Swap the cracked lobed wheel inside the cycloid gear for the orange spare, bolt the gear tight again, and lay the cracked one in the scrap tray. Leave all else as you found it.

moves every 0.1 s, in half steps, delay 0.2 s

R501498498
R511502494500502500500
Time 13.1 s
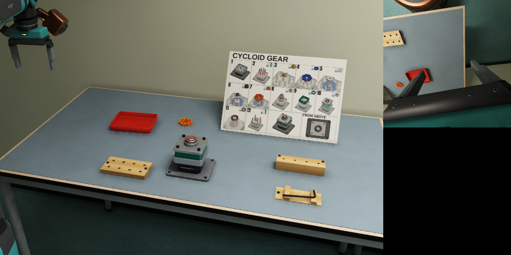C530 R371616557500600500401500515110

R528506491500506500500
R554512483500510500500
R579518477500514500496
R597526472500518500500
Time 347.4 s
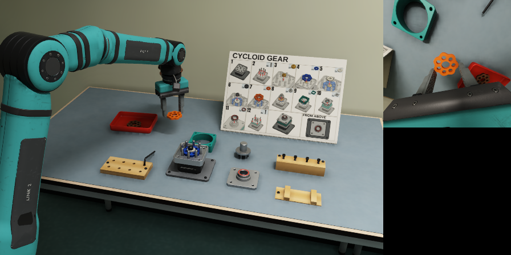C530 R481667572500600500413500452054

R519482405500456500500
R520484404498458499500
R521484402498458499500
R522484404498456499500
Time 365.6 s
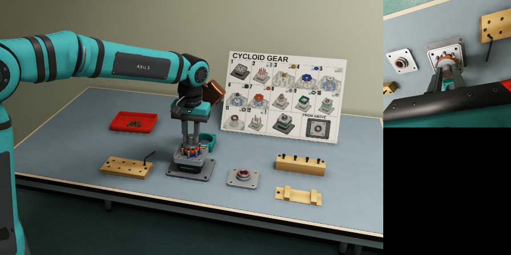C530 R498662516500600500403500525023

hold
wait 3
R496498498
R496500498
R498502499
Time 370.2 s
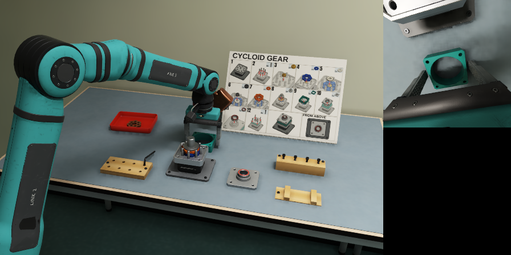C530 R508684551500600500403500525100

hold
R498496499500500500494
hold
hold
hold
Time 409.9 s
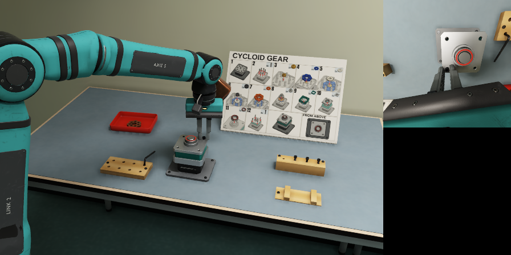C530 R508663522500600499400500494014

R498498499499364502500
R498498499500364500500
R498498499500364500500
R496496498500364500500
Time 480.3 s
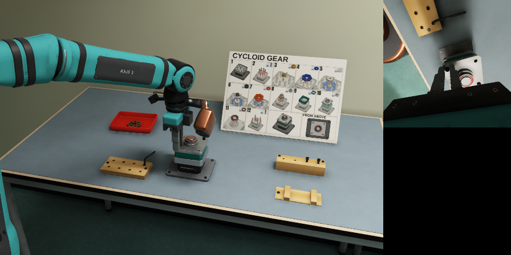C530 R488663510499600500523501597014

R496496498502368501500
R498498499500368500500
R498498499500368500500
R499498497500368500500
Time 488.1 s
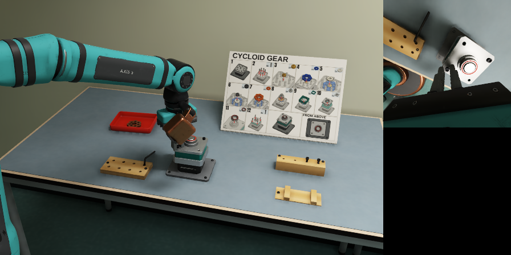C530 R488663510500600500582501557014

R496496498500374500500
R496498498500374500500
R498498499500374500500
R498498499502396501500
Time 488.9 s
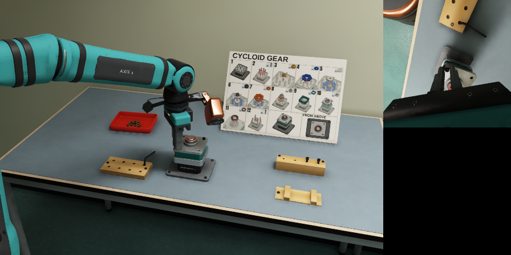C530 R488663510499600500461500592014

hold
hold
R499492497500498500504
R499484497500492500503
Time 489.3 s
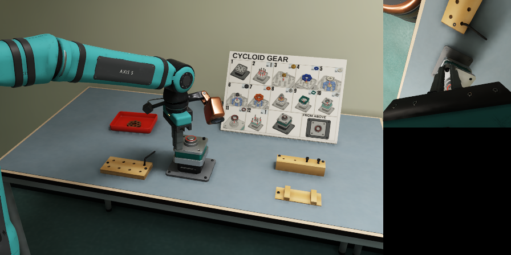C530 R488663510500600500458500591014

R504470495500482500500
R512460497500474500500
R533456500500466500500
R553460505500462500500
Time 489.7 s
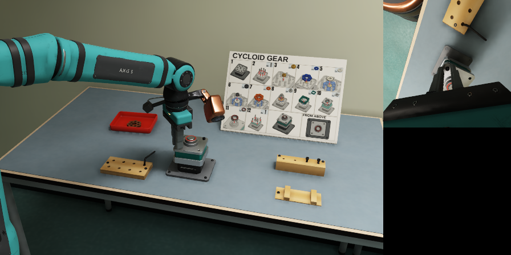C530 R488661509500600500454500589017

R580474513500458500500
R599488519500458500504
R614498524500460500500
R621500525501460498500
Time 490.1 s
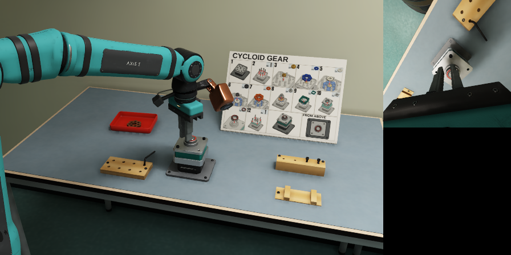C530 R496655510500600500437500577017

R622498523501460498497
R620496522501460498500
R619498524500460500500
R619500524500462500500
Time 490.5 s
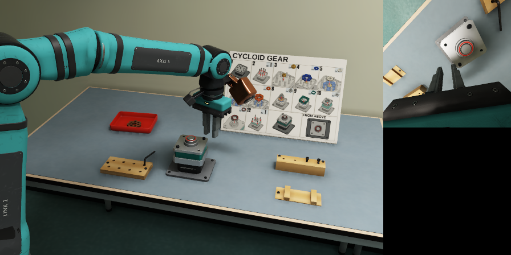C530 R516655515500600500420500560020

R618510512500470500500
R617518499501480498500
R619524487501486498500
R618524484501488498500
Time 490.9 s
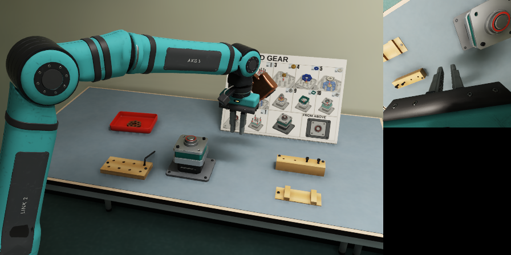C530 R537655519499600500409499541018

R618526482501490498500
R618528482501490498500
R618528482501490498500
R618528484500488500500
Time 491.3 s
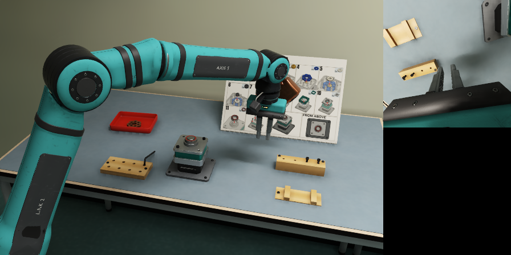C530 R557660517499600500406499533018

R612526486500490500500
R601526487498490499500
R574526488
R544524491
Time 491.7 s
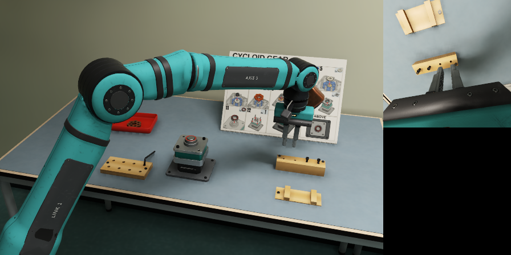C530 R577665514499600500404499527018

R526524492501500498500
R519522493
R514518493
R511514494
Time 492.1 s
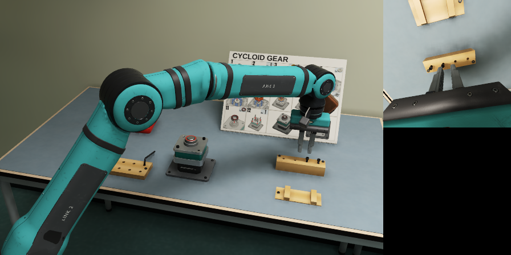C530 R587670513500600500403500525018

hold
R502502496
R498498499
hold
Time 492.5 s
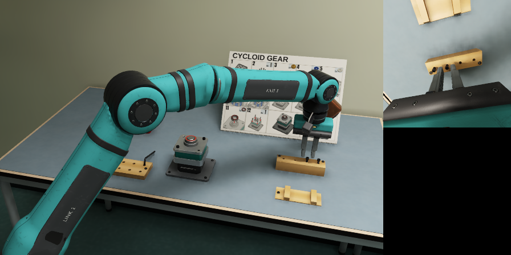C530 R590673512500600500403500525018

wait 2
R498498499
R498500499500500500503
R497504501
R497506501500500500494
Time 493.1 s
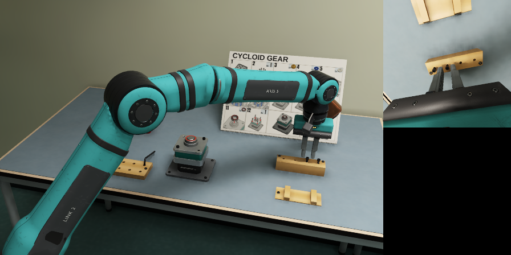C530 R590673512500600500403500525018

R497508501
R498508499
R498506499
R496504498
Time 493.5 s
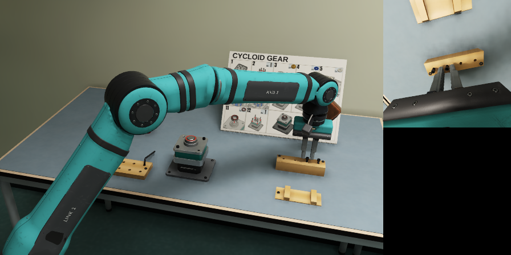C530 R590675512500600500403500525015

hold
hold
R498496499
hold
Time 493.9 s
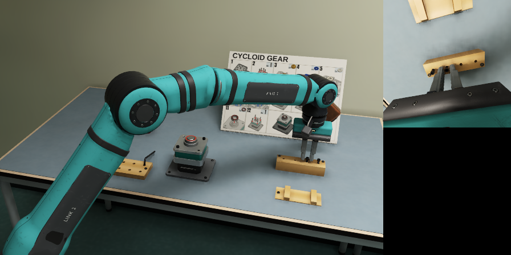C530 R590676512500600500403500525015

hold
R498496499500500500485
hold
hold
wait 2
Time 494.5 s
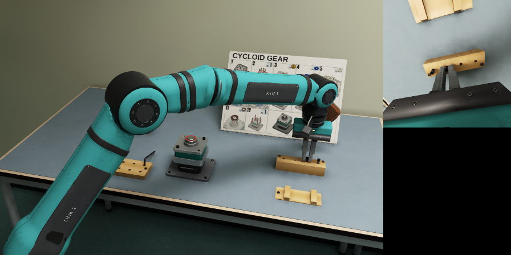C530 R590676513500600500403500525009

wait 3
R498492499
R496488498
R497482497
R499476497
R499464497
R498454499
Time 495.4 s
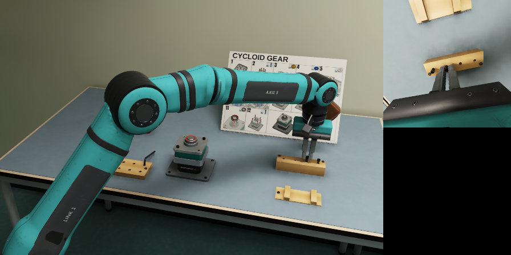C530 R590675512500600500403500525009

R491442500
R480432500
R466424502
R452418500
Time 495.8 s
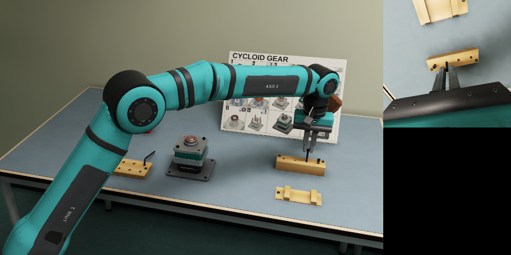C530 R589667513500600500403500525009

R428430498
R407450492
R386470489
R374480486
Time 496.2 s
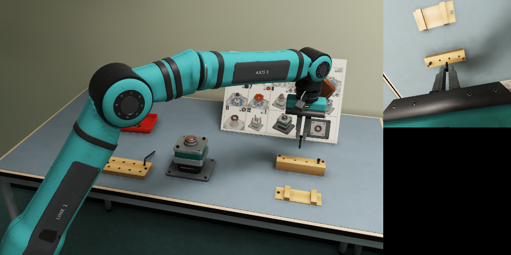C530 R580655513500600500403500525009

R369484483
R366486480
R365486482
R363486481
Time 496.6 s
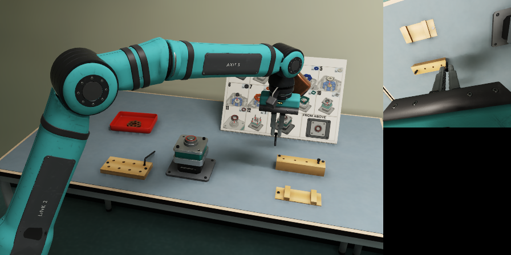C530 R560652510500600500403500525009

R366486480
R368486481
R378488483
R391490487
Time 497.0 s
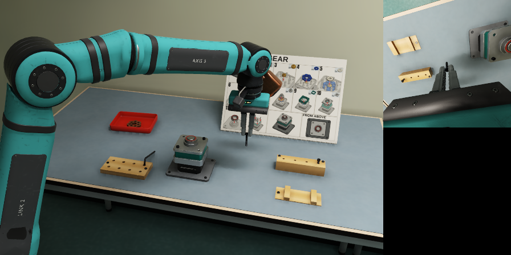C530 R537651507500600500403500525009

R407496492
R418498495
R424502498
R426502499
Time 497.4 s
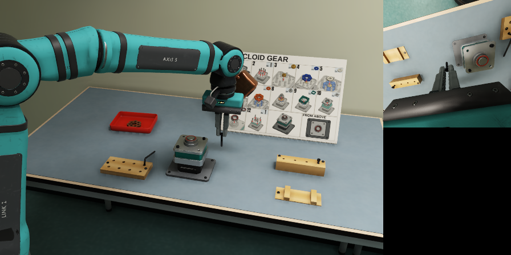C530 R520650505500600500403500525009

R435504498
R445502499
R463506498
R478506499
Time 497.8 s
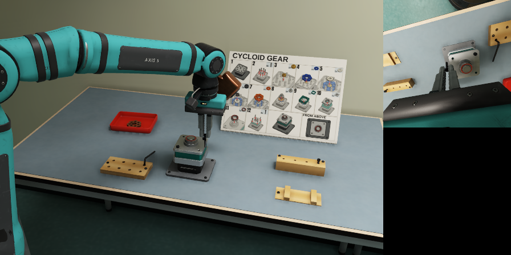C530 R508651505500600500403500525009

R489508499
R496506500
hold
hold
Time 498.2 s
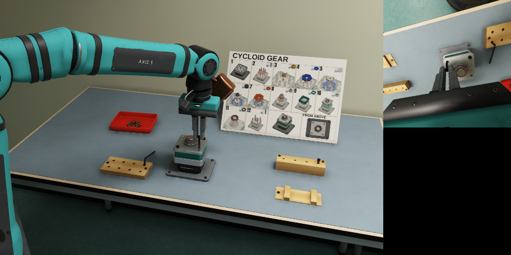C530 R504652506500600500403500525009

hold
R496498498
R496500498
hold
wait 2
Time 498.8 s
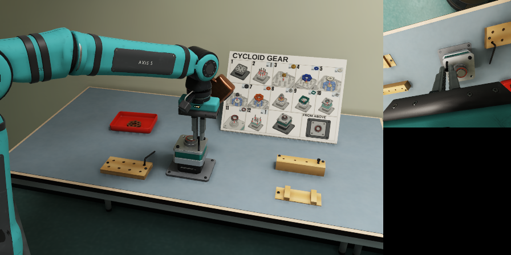C530 R504653506500600500403500525009

hold
R496498498
R496500498
R496502498
R498502499
R499504497
hold
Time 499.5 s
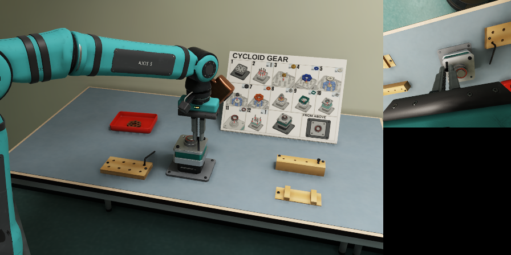C530 R504654506500600500403500525009

R499502497
R498500499
hold
hold
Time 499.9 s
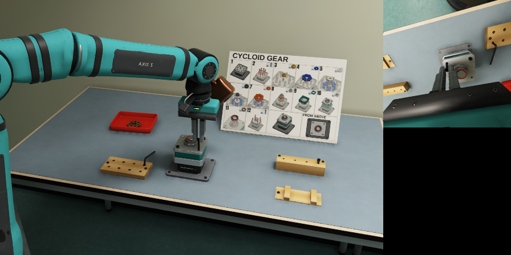C530 R504654505500600500403500525009

hold
R496500498
R496504498
R496508498
R499514497
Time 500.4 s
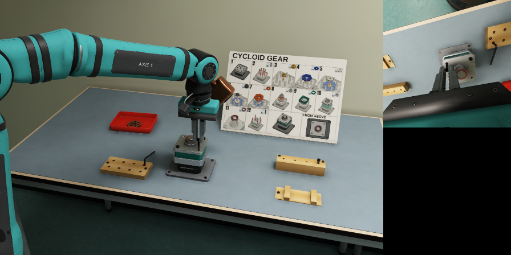C530 R504655506500600500403500525009

R501516498
R501518498
R500518500
R498516499
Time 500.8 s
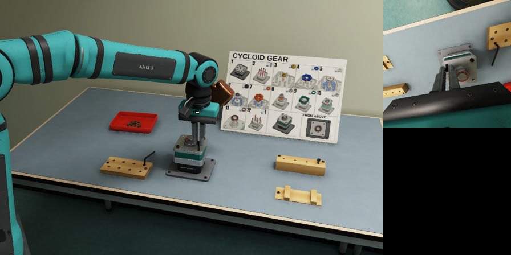C530 R504658505500600500403500525009

R498514499
R496510498
R497508497
R497506497
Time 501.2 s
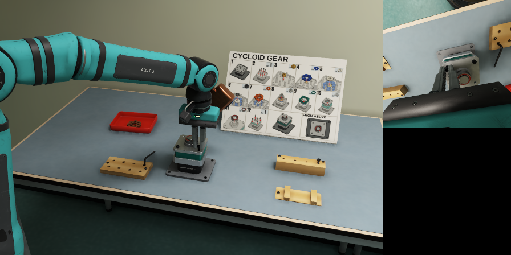C530 R504661506500600500403500525009

R499504497
R498502499
hold
hold
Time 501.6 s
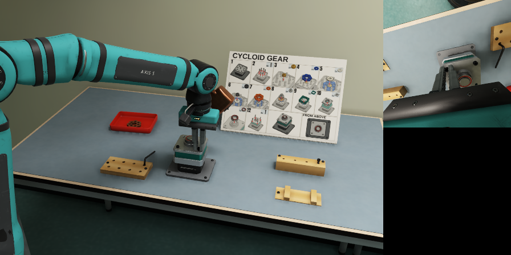C530 R504662505500600500403500525009

R496500498500544500500
R496500498500588500500
R496500498500622500500
R498500499500632500500
R496500498500636500500
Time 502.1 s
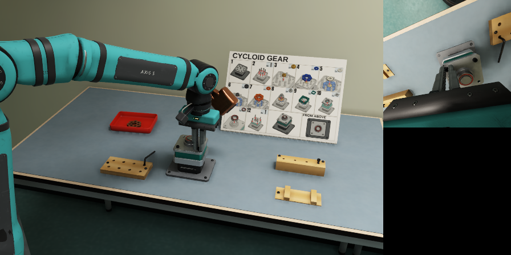C530 R504662505500600500410500544008

R496500498500636500500
R496500498498636499500
R496500498498636499500
R496500498500636500500
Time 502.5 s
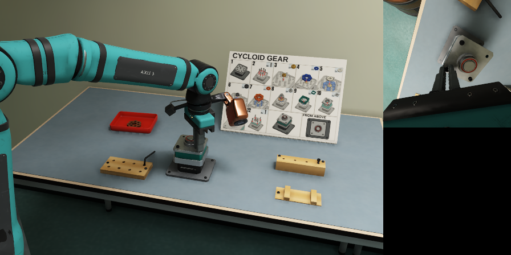C530 R504662506500600501467499594009

R496500498500636500500
R496500498499636502500
R496500498499636502500
R496500498499636502500
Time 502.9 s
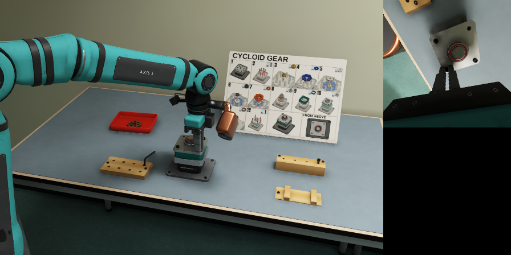C530 R504662506501600501544499590009

R496500498499636502500
R496500498501638503500
R496500498501638503500
R496500498502636501500
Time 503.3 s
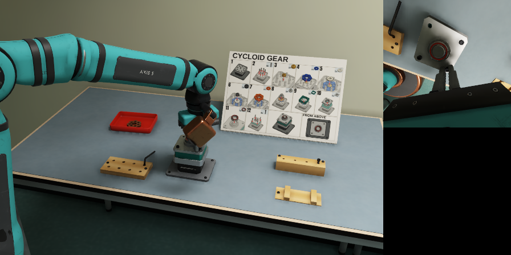C530 R504662506501600500595499531009

R496500498499628502500
R496500498499592502500
R496500498501550503500
R496498498502518501500
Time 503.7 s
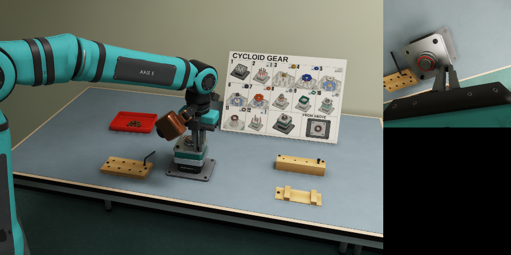C530 R504662505501600500589499454009

hold
hold
hold
hold
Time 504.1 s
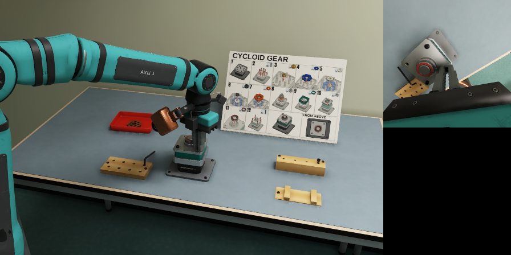C530 R504662505500600500577500436009

R496496498500500500514
R496496498500500500505
R498496499500494500500
R498498499500458500500
R498498499500416500500
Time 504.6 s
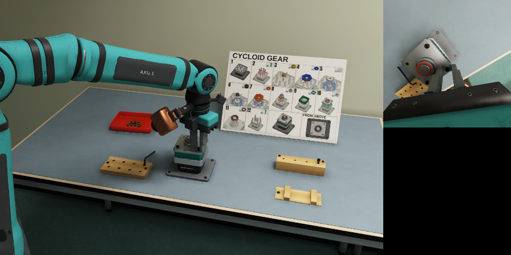C530 R504662505500600500577500436017

R498498499500386500500
R498496499500374500500
R498496499500370500500
R496496498500370500500
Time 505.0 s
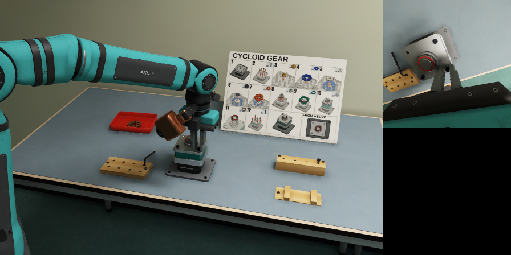C530 R504662505500600500595500469014

R496498498501370498500
R496498498501370498500
R498498499501368498500
R498498499501368498500
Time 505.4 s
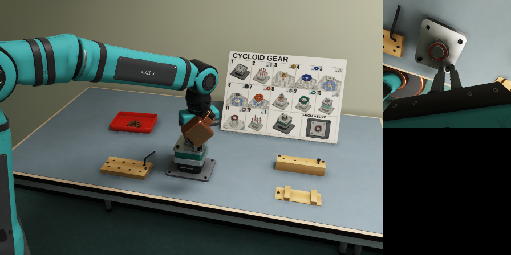C530 R504662506499600500590501544014

R498498499500370500500
R498498499500370500500
R499496497501370498500
R499496497501376498500
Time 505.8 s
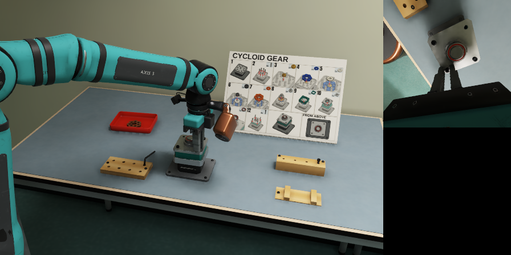C530 R504663506500600500534500594014

R499496497501412498500
hold
hold
hold
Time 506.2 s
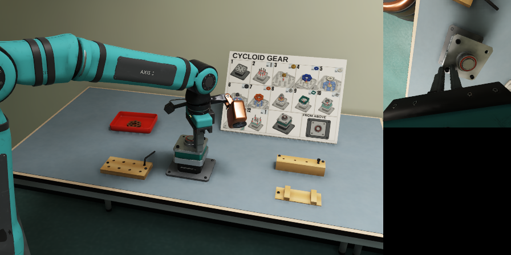C530 R504662506500600500465500594014

R498498499500500500500
hold
R498498499500476500500
R499496497500434500500
R497496497500396500500
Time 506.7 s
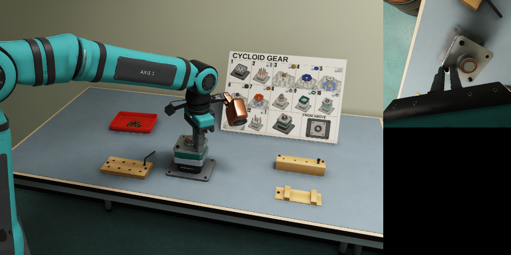C530 R504663506500600500458500591014

R497496497500376500500
R496496498502368501500
R498496499502366501500
R498498499502366501500
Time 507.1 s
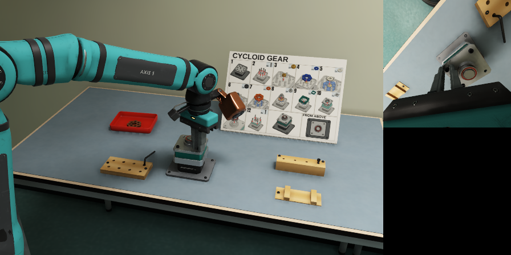C530 R504663505500600499421500561014

R498498499500366500500
R498498499500366500500
R496498498500366500500
R496498498500366500500
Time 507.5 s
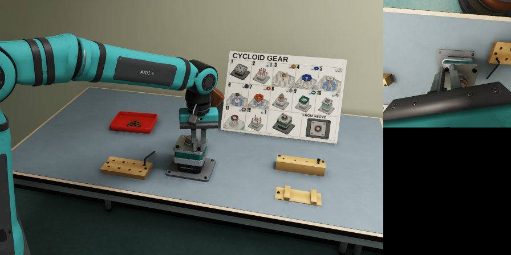C530 R504663505500600500401500486014

R497496497500368500500
R499496497500368500500
R499498497499366502500
R498498499499366502500
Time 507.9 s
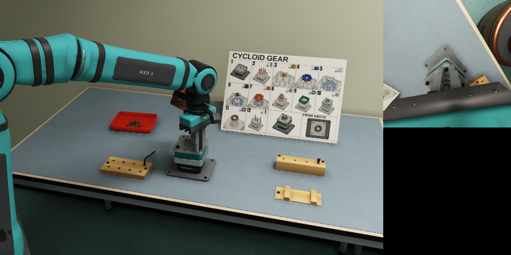C530 R504663505501600500440500420014

R498498499499366502500
R498496499500390500500
R498498499500432500500
hold
